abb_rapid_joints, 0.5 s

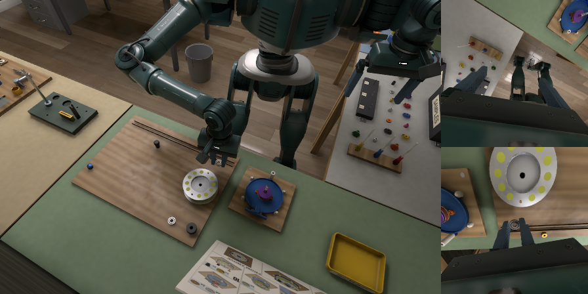R joints 62 39 -78 108 -112 91 71, 412 -141 53, 0 0 -100, -8 -100 0, 21. L joints 98 65 -72 139 -68 103 -102, 279 221 277, 0 0 -100, 0 -100 0, 110. Torso joints 405. Base. Camera 802 -73 681, -58 -10 -81, -19 98 2
T_ROB_R: MoveAbsJ [61.7,38.9,-77.6,107.9,-112.4,90.9,71.2], vmax, fine, tool0;
T_ROB_R: g_MoveTo 20.9;
T_ROB_L: MoveAbsJ [98.4,64.5,-72.5,139.0,-68.3,103.4,-102.4], vmax, fine, tool0;
T_ROB_L: g_MoveTo 110.0;
Set_torso [405.2];
Set_base [0.0,0.0,0.0];

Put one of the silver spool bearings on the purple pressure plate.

T_ROB_R: MoveAbsJ [69.1,16.7,-76.5,88.6,-110.2,96.2,73.3], vmax, fine, tool0;
T_ROB_R: g_MoveTo 9.3;
Set_base [-0.2,0.0,0.0];
